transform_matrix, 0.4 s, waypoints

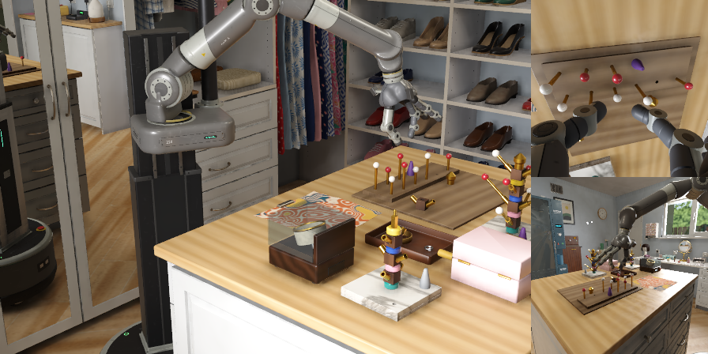R 319 663 174, 6 22 -97, -28 94 19, 33, tips 0 -30 176, 30 124 157, 0 27 178, -30 125 157. Base. Camera 2202 -452 823, -89 31 -34, 34 94 -2
matrix: -0.959 -0.276 0.065 0.319 -0.256 0.942 0.215 0.663 -0.120 0.190 -0.974 0.174; gripper: 0.033; thumb: 0.000 -0.030 0.176; index: 0.030 0.124 0.157; middle: 0.000 0.027 0.178; ring: -0.030 0.125 0.157
base: 0.000 0.000 0.000

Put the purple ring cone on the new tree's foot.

matrix: -0.738 -0.672 0.055 0.300 -0.649 0.730 0.216 0.687 -0.185 0.124 -0.975 0.152; index: 0.030 0.125 0.157; middle: 0.000 0.027 0.179
